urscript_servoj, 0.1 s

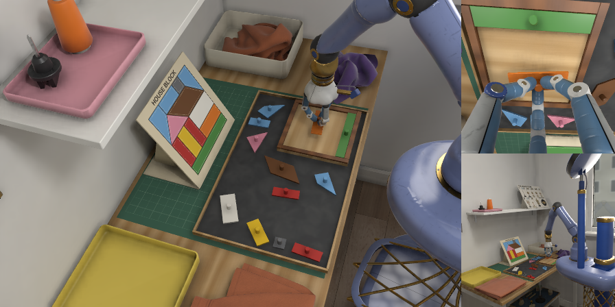R joints -1 36 -15 113 15 34 -98, 480 -79 81, 0 0 -100, 27 96 0, 7, tips 0 -11 146, 11 6 146, -9 5 146. Torso joints 529. Base. Camera 134 822 1092, 38 -51 -77, -85 -52 -8
servoj([-0.0222, 0.6209, -0.2553, 1.9672, 0.2699, 0.5847, -1.7093])
rq_move(243)
set_thumb([0.000, -0.011, 0.146])
set_index([0.011, 0.006, 0.146])
set_middle([-0.009, 0.005, 0.146])
set_torso([0.529])
set_base([0.000, 0.000, 0.0000])

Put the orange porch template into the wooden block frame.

servoj([0.0503, 0.6009, -0.2560, 2.0099, 0.2724, 0.5619, -1.7558])
rq_move(255)
set_thumb([0.000, 0.000, 0.140])
set_index([-0.006, -0.004, 0.136])
set_middle([0.007, -0.003, 0.136])
set_base([0.000, 0.000, -0.0001])
